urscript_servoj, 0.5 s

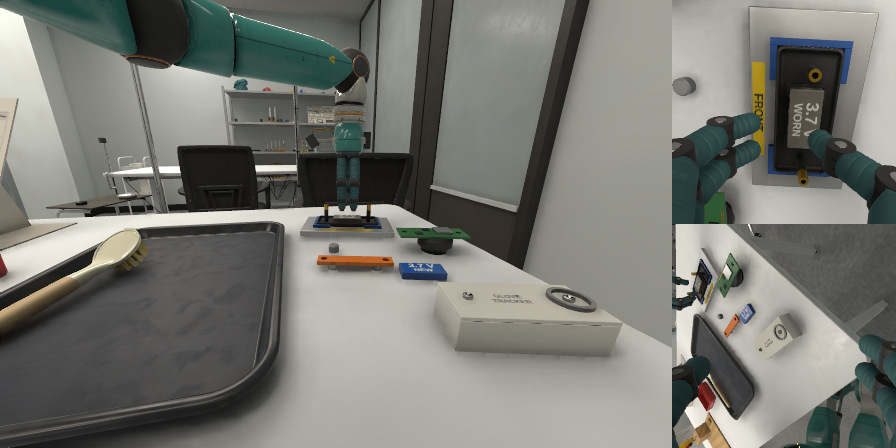R joints 155 116 -119 124 -53 59 -40, 437 -257 960, 23 60 -77, -27 -72 -64, 109, tips 0 -64 145, 12 63 146, -12 62 147. L joints 111 52 -74 63 -87 89 55, 649 203 820, -1 -1 -100, 94 33 -2, 35, tips 0 27 145, 12 -25 147, -12 -25 147. Torso joints 356. Base. Head 22 17. Camera 178 36 922, 88 36 -29, 38 -92 0
servoj([2.7085, 2.0271, -2.0725, 2.1598, -0.9233, 1.0242, -0.7044]) # right
rq_move(34) # right
set_thumb([0.000, -0.064, 0.145]) # right
set_index([0.012, 0.063, 0.146]) # right
set_middle([-0.012, 0.062, 0.147]) # right
servoj([1.9368, 0.9023, -1.3001, 1.0987, -1.5240, 1.5575, 0.9602]) # left
rq_move(185) # left
set_thumb([0.000, 0.027, 0.145]) # left
set_index([0.012, -0.025, 0.147]) # left
set_middle([-0.012, -0.025, 0.147]) # left
set_torso([0.356])
set_base([0.000, 0.000, 0.0000])
set_head([0.3905, 0.2987])

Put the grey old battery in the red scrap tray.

servoj([2.7084, 2.0273, -2.0728, 2.1596, -0.9225, 1.0240, -0.7053]) # right
rq_move(33) # right
set_index([0.012, 0.063, 0.147]) # right
servoj([1.9295, 0.8584, -1.3089, 0.9924, -1.5454, 1.5304, 0.8943]) # left
set_thumb([0.000, 0.026, 0.145]) # left
set_base([0.000, 0.000, 0.0001])
set_head([0.3934, 0.2974])
